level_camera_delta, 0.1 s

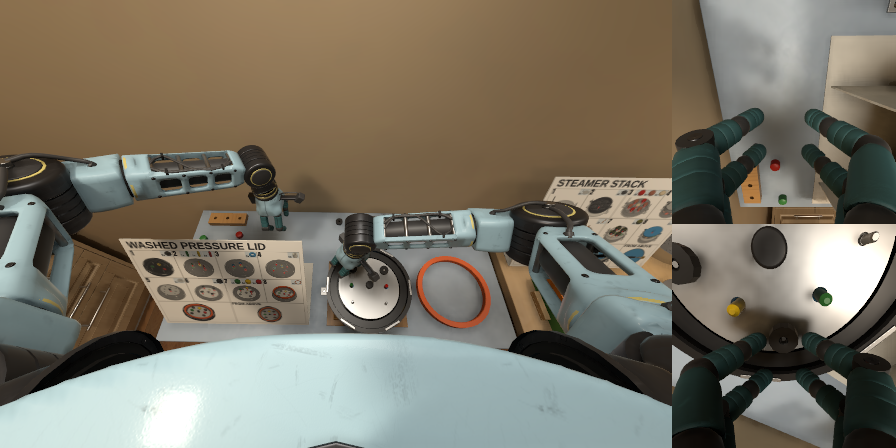R 39 636 227, -5 100 7, -80 0 -60, 29, tips 19 -22 131, 19 23 131, -19 19 130, -19 -19 130. L -170 573 339, 0 100 0, -3 0 -100, 34, tips 18 25 131, 19 -25 131, -19 -25 131, -19 25 131. Base. Head 0 60. Camera 729, 0 87 49, 100 0 0

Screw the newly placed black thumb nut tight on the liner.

R493500491500427500501t500499501i500500500m500504501r500497501 L500500500500500500499t500501500i500500500m500500500r500500500 B500500500
